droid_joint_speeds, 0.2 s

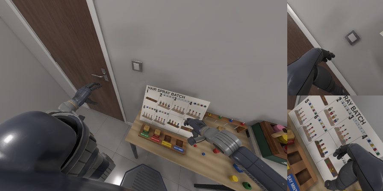R joints 67 59 -108 119 33 -57 31, 424 -135 156, 7 -3 -100, 86 51 5, 70, tips 15 4 124, 24 89 126, 6 89 125, -10 41 66, -21 40 59. L joints 92 6 -15 114 78 -81 -58, 365 452 292, 71 1 -70, -70 -1 -71, 96, tips 15 12 123, 21 -106 124, 4 -106 125, -13 -107 122, -28 -104 102. Torso joints 731. Base. Camera 105 31 731, 62 26 -74, 39 -92 0

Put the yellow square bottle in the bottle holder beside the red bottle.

[0.35, 0.89, -0.11, -0.44, 1.53, 1.07, -1.51, 0.27, 0.000, 0.000, 0.000, 0.000, 0.000, 0.000, 0.000, 0.000, 0.000, 0.000, 0.000, 0.000, -0.002, -0.005, 0.004, 0.00, -0.01, 0.00, -0.01, 0.00, 0.00, -0.01, 0.00, 0.000, 0.000, 0.000, 0.000, 0.000, 0.000, 0.000, 0.000, 0.000, 0.000, 0.000, 0.000, 0.000, 0.000, 0.000, 0.004, 0.000, 0.000, 0.00]
